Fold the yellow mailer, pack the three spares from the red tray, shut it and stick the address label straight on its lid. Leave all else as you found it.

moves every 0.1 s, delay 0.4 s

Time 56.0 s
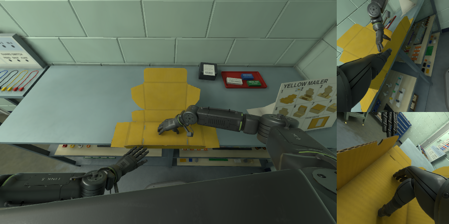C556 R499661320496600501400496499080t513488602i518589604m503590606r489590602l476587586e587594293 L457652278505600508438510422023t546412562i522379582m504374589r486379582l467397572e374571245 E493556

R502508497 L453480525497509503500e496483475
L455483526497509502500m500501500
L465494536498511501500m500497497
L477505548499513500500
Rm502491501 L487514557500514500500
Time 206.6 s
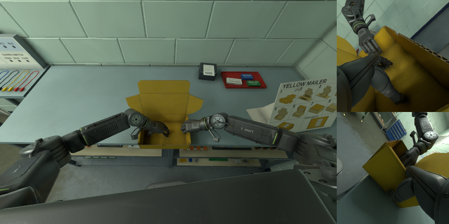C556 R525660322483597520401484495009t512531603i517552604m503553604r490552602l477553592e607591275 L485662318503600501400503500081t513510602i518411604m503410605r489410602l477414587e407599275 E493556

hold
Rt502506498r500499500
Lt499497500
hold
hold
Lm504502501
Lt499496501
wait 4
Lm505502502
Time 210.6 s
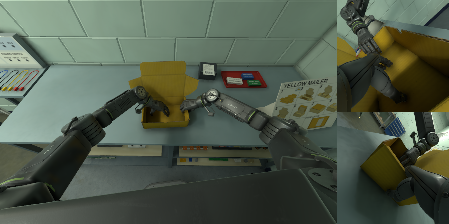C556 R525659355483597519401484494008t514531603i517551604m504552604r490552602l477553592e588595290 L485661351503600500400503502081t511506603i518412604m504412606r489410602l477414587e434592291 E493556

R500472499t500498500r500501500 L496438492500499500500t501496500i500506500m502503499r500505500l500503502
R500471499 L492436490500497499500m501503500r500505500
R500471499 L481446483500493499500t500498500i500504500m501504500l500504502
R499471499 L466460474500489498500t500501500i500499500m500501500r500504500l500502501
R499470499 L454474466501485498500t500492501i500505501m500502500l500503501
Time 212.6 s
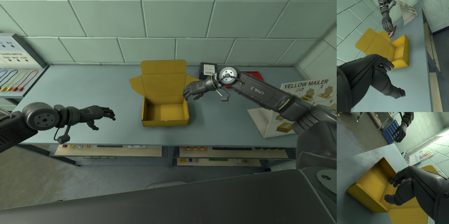C556 R527619346484597520401485494030t512518604i517561605m503561605r490561602l477563592e607577286 L427617309506599511425512435064t513499605i518422606m503423606r490422602l477421590e369553226 E493556

R504481478t500498500i500502500m500502500r500502500l500502500 L446489462501480498500t500499500i500501500m500500499e520478447
R504481478i500501500m500501500r500501500 L446489461502481498500t500497500m500501500r500501500
R504481478t500497500i500503500m500503500r500503500l500503500 L446490461502481498500t500503500i500501500l500502501
R504480478t500499500i500501500m500501500r500501500l500501500 L446490461502481498500t500502500
R503480478t501497500i500503500m500502500r500503500l500502500 L446490462501481498500
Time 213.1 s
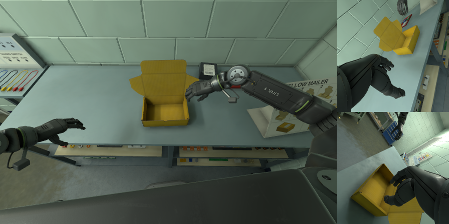C556 R528609336484597520401485494035t512515604i517563605m503563605r489564602l477565592e613571281 L401612291506599515449516415060t513496605i518422606m503424605r490422602l477422590e375535203 E493556

R504481479t501499500i500501500r500501500l500501500 L446490462501481498500i500498500l500499500
R504482480t500498500i500502500m500502500r500502500l500502500 L451490465501483499500t500499500i500498500
R503485483 L458492469501485499500t500494500i500501500m500501500
R502489488 L471494478501489499500t500501500i500501500m500499500
L485497488500494500500t500498500i500499500m500501500
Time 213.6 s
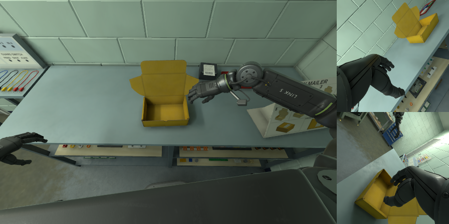C556 R530602328484597520401485494040t513513604i517566605m503566605r489566602l477568592e617566277 L379608277504598519473520406062t513498605i518423606m503424605r490423602l477424591e386536182 E493556

Lt500503500i500501500m500499500
hold
hold
hold
hold
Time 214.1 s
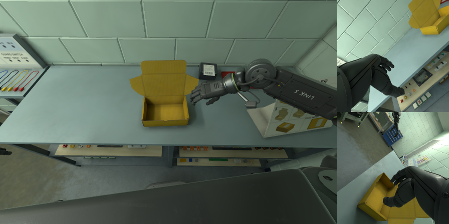C556 R531597323484597520401485494043t512512604i518567605m503567605r489568602l477570592e619563274 L365606267502598521490521403060t513496605i518422606m503424605r490423602l477422591e391538176 E493556

R501499498
hold
R502499498
hold
R501499499
hold
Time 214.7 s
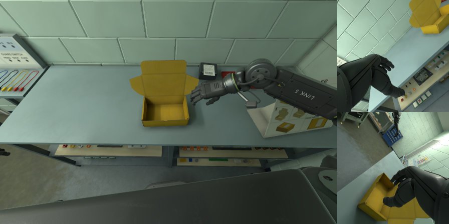C556 R531597323484597520401485494043t512512604i518567605m503567605r489568602l477570592e619563274 L365606267502598521490521403062t513497605i518424606m503423605r490423602l477422591e391537176 E493556

hold
B500499499
B501492491
B503481477
B504467461
B504456448
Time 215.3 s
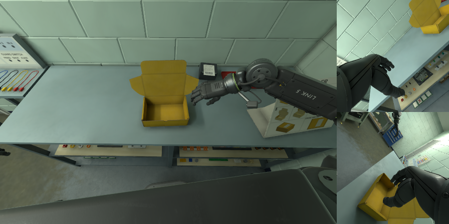C556 R531597322484597520401485494043t512512604i518567605m503567605r489568602l477570592e620563273 L365606267502598521490521403062t513497605i518424606m503423605r490423602l477422591e391537176 E493556

B505447438
B505441431
B505438427
B505439427
B505442431
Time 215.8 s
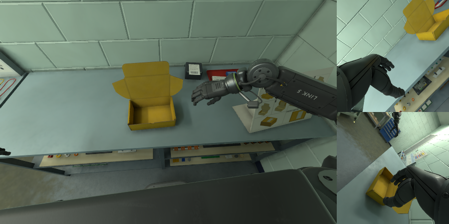C556 R532597322484597520401485494043t512512604i518567605m503567605r489568602l477570592e626562271 L366606267502598521490521403062t513497605i518424606m503423605r490423602l477422591e395537179 E493556

B505449439
B504458450
B503470464
B502483480
B503493490
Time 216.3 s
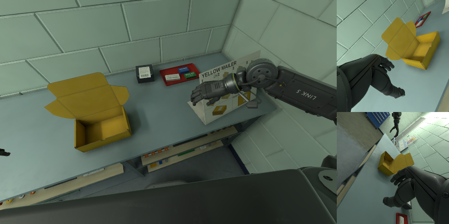C556 R531597322484597520401484494043t512512604i518567605m503567605r489568602l477570592e619563273 L365605266502598521490521403062t513497605i518424606m503423605r490423602l477422591e390537175 E493556

B508492487
B516483474
B525472458
B532463445
B537456436
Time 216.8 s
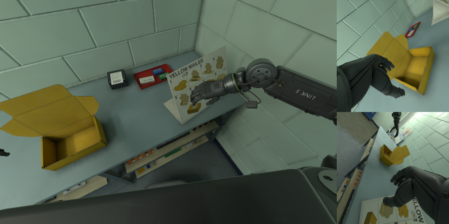C556 R530596322484597520401485494043t512512604i518567605m503567605r489568602l477570592e620563274 L364606267502598521490521403062t513497605i518424606m503423605r490423602l477422591e391538178 E493556

B540452430
B541451428
B539453430
B536457435
B532462444
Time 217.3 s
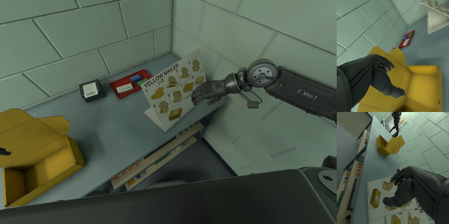C556 R531597322484597520401485494043t512512604i518567605m503567605r489568602l477570592e623562272 L366606267502598521490521403062t513497605i518424606m503423605r490423602l477422591e393537181 E493556

L500499497 B525470456
B517480470
B508491485
hold
hold
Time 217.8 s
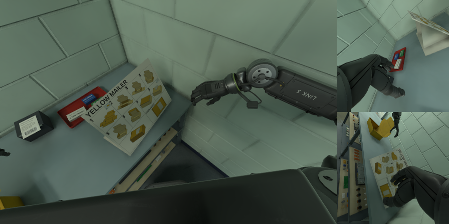C556 R531597322484597520401484494043t512512604i518567605m503567605r489568602l477570592e621562272 L365606266502598521490521403062t513497605i518424606m503423605r490423602l477422591e392537177 E493556

hold
hold
hold
hold
hold
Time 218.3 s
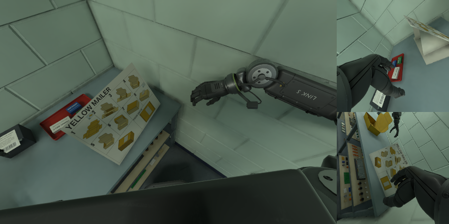C556 R531596322484597520401485494043t512512604i518567605m503567605r489568602l477570592e620563274 L365606267502598521490521403062t513497605i518424606m503423605r490423602l477422591e392538176 E493556

hold
hold
hold
hold
R501501500 L501501500
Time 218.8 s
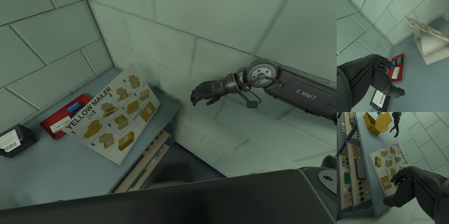C556 R531597322484597520401485494043t512512604i518567605m503567605r489568602l477570592e619563273 L365606267502598521490521403062t513497605i518424606m503423605r490423602l477422591e391537176 E493556

R501506499e500506500 L501506499e500506500
R500514499e500515500 L500514499e500515500
R500524499e500523500 L500523499e500523500
R500530499e500527500 L500530499e499529501
R501532499e500529499 L501532500e499530501
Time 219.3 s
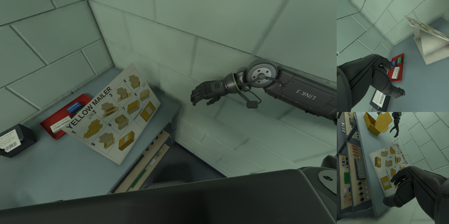C556 R531597322484597520401485494043t512512604i518567605m503567605r489568602l477570592e619563273 L365606267502598521490521403062t513497605i518424606m503423605r490423602l477422591e391538176 E493556

R501530499e500528499 L501530499e499529500
R501525500e500525500 L501525499e500525500
R500524499e500524500 L501523499e500524500
R500522499e500524500 L500522499e500523500
R500518499e500522500 L500518499e501520499
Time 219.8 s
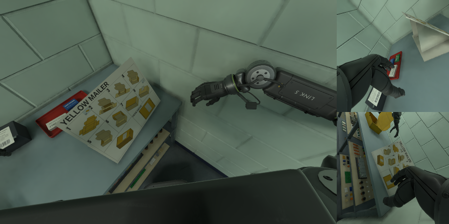C556 R531598322484597520401485494043t512512604i518567605m503567605r489568602l477570592e620563273 L365608267502598521490521403062t513497605i518424606m503423605r490423602l477422591e391538176 E493556

Re500515501 Le502514499
hold
hold
R501500499
hold
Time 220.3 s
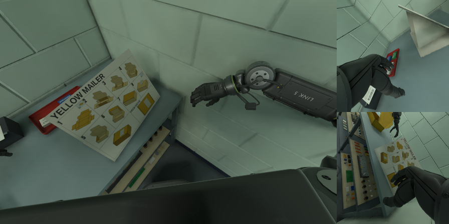C556 R531598322484597520401485494043t512512604i518567605m503567605r489568602l477570592e619564273 L365607267502598521490521403062t513497605i518424606m503423605r490423602l477422591e391539176 E493556

hold
E503499
E518495
E546489
E579482
E610475
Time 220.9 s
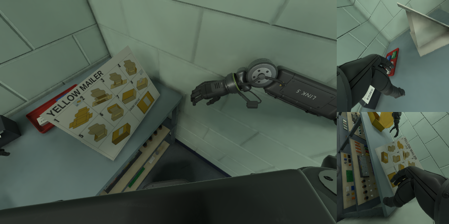C556 R531597322484597520401485495043t512512604i518567605m503567605r489568602l477570592e620563273 L365606268502598521490521403062t513497605i518424606m503423605r490423602l477422591e391538177 E493556

E633470
E646467
E646467
E633470
E609475
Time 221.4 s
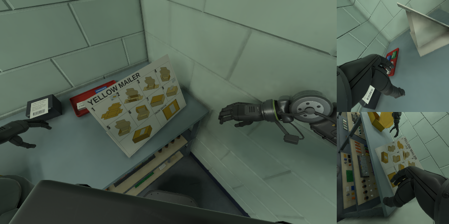C551 R565598300493597525407485535043t512512604i518567605m503567605r489568602l477570592e627564219 L391608317510598518452521415062t513497605i518424606m503423605r490423602l477422591e379540223 E517551

E576483
hold
hold
hold
hold
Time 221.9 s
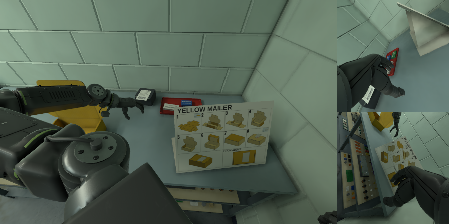C542 R596602239511597523451485586043t512512604i518567605m503567605r489568602l477570592e591568138 L472611363520598508408521466062t513497605i518424606m503423605r490423602l477422591e403543299 E557542

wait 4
Le496511495
Le495520494
Le494527492
L505500505499498500500e499520502
L513501514499494500500
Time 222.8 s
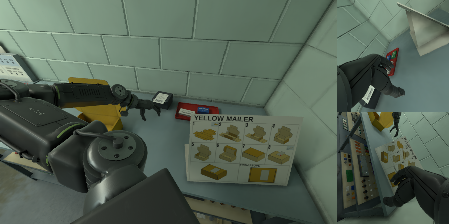C541 R596602236511597523454485588043t512512604i518567605m503567605r489568602l477570592e588568135 L477611364520598507407521469062t513497605i518424606m503423605r490423602l477422591e405544303 E559541

L524501526497489501500
L533501536497485501500
L539502542496482501500
L542502544496481500500
L544503543496481500500
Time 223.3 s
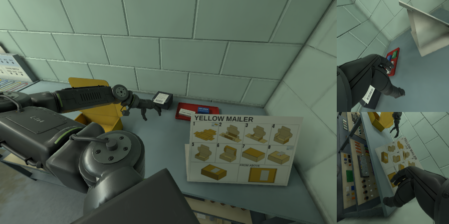C541 R596602236511597523454485588043t512512604i518567605m503567605r489568602l477570592e588568135 L481611369519598506409520463062t513497605i518424606m503423605r490423602l477422591e406550306 E559541

L545504541497481499500e544493546
L547505539497480499500e543507542
L548506537497479500500
L549507535496479500500
L551508533496478500500
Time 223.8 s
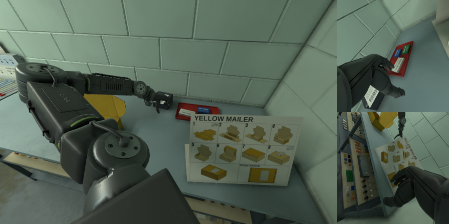C541 R596602235511597523454485588043t512512604i518567605m503567605r489568602l477570592e588568134 L496612385516599504420516441062t513497605i518424606m503423605r490423602l477422591e422541328 E559541

L553510529497478500500
L555511525497478500500
L557512521497479501500
L558513518496479501500
L558515514496479501500
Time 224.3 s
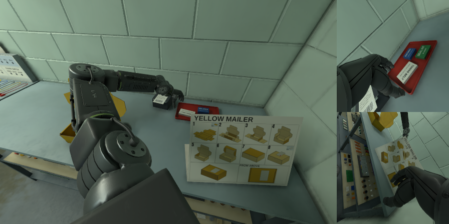C541 R596602235511597523454485588043t512512604i518567605m503567605r489568602l477570592e587568134 L520617402515599501444510418062t513497605i518424606m503423605r490423602l477422591e440555342 E559541

L558516512496479501500
L553514510497481500500e573522501
L546512508498484501500e566513496
L532508505499488501500
hold
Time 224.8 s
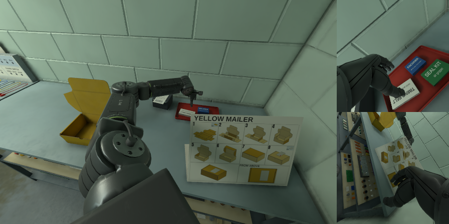C541 R596602235511597523454485588043t512512604i518567605m503567605r489568602l477570592e587568134 L542622410514599499469503405062t513497605i518424606m503423605r490423602l477422591e467573349 E559541

hold
L500500499
hold
hold
L502505501500502500500
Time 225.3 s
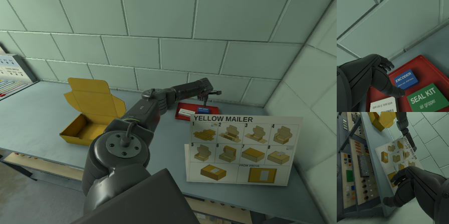C541 R595602235511597523454485588043t512512604i518567605m503567605r489568602l477570592e587568134 L557626413513599498488499401062t513497605i518424606m503423605r490423602l477422591e485576348 E559541

L506513503500504499500
L508524504500506499500
L508532504500506500500
L505533503
L503530501501502500500
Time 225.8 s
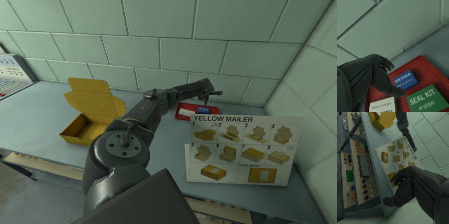C541 R595602235511597523454485588043t512512604i518567605m503567605r489568602l477570592e587568134 L558627413513599498487500401062t513497605i518424606m503423605r490423602l477422591e487577347 E559541

L501523500
L499516499
L499509499
L498504499t500501500i500498500
L499501498t500496500i500502500m500505500r500505500l500504501
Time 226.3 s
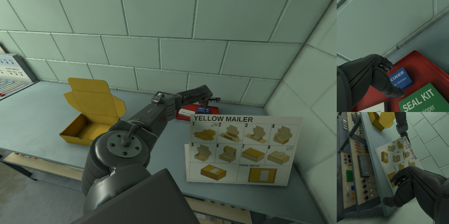C541 R595602235511597523454485588043t512512604i518567605m503567605r489568602l477570592e587568134 L561640415513599497480500402062t513497605i518424606m503423605r490423602l477422591e494582344 E559541

L499499496t500497500
L499499495t500497500
Lt500498500i500502500
Li500502500
Lt500498500i500502500m500501500r500501500l500501500
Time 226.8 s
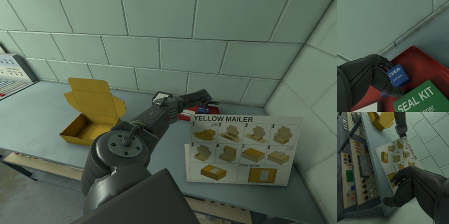C541 R595602235511597523454485588043t512512604i518567605m503567605r489568602l477570592e587568134 L561644414514599497480500402057t513495605i518425606m504427606r490426602l477426592e495583343 E559541

L499499499t500497500i500502500m500505500r500505500l500505500
Lt500496500i500503500
Lm500505500r500505500l500505500
Lt500501500i500503500m500501500r500505500l500505500
L499494499i500503500r500500499l500505500
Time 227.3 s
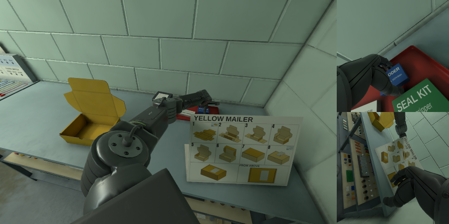C541 R595602235511597523454485588043t512512604i518567605m503567605r489568602l477570592e587568134 L561644414514599497480500402053t513493605i518427606m504428606r490428602l477427592e494583343 E559541

L499486499i500503500r500499500l500505500
L499475499t499500500i500504500l500505500
L499466499i500505500l500505500
L499469499t500493499i500503499m500503499r500501500l500498500
L499481499t501483498i500506498m500506498r500502500l500498500
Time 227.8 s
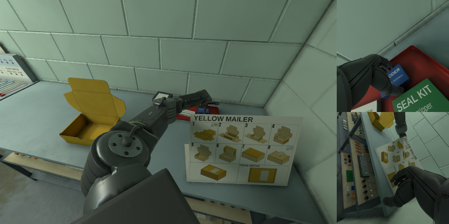C541 R595602235511597523454485588043t512512604i518567605m503567605r489568602l477570592e587568134 L561643414514599497480500402049t513493605i517431606m503432606r489433602l477435592e493583344 E559541

Lt500499500i500504500m500503500r500503500l500503500
Lt500499500i500504500m500504500r500505500
Lt499497501i500503501m500504501r500505500l500505500
Lt500495500i500504500m500504500r500505500l500505500
Lt500495500i500505500m500504500r500505500l500506500
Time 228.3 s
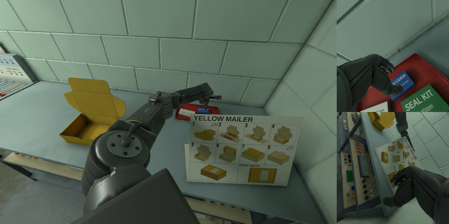C541 R595602235511597523454485588043t512512604i518567605m503567605r489568602l477570592e587568134 L561633414514599498480500402033t513483604i517439605m504436604r489434602l476439592e490579346 E559541

Lt500495500i500505500m500505500r500505500l501506500
L500498498t500495500i500505500m500505500r500506500l501506500
Lt500495500i500505500m500505500r500506500l500506500
Lt500495500i500505500m500505500r500506500l500505500
Lt500495500i500505500m500505500r500506500l500505500
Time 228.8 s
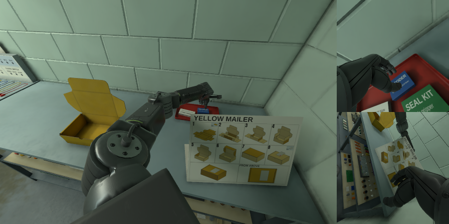C541 R595602235511597523454485588043t512512604i518567605m503567605r489568602l477570592e587568134 L561633414514599497480500402026t513481604i517445605m504441605r489441602l476447592e490579346 E559541

Lt500495500i500505500m500505500r500506500
Lt500495500i500506500m500505500r500506500
L499499499t500495500i500506500m500505500r500506500
Li500503500m500503500r500503500l500499500
L497499499t500501500i500493500m500497500r500496500l500494500
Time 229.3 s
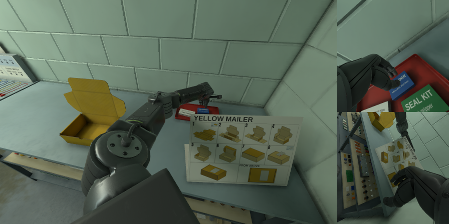C541 R595602235511597523454485588043t512512604i518567605m503567605r489568602l477570592e587568134 L561633414514599497480500402010t513473605i517452606m504449605r489450603l477455592e490579346 E559541

L495500499t500501500i500495500m500498500r500496500l500494500
L492500500500499500500t500504500i500493500m500495500r500494500l499492500
L490501501t500506500i500493500m500494500r500495500l500494500
L488501501500499500500t500504500i500495500m500495500r500495500l500495500
L488501500500499500500t500505500i500494500m500495500r500494500l500495500
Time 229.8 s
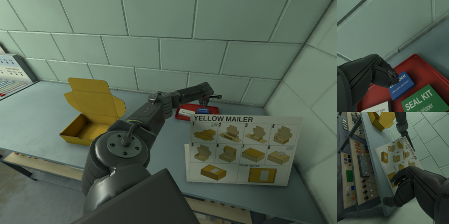C541 R595602235511597523454485588043t512512604i518567605m503567605r489568602l477570592e587568134 L560633414514599497480500402003t513469605i517454606m504453605r489453603l477453592e489579346 E559541

L488501500i500497500l500496500
L487501501500498500500t500505500i500495500m500495500r500495500l500495500
L487501500
L487501500t500505500i500495500m500495500r500495500l500495500
L489501500500499500500t500504500e492496502
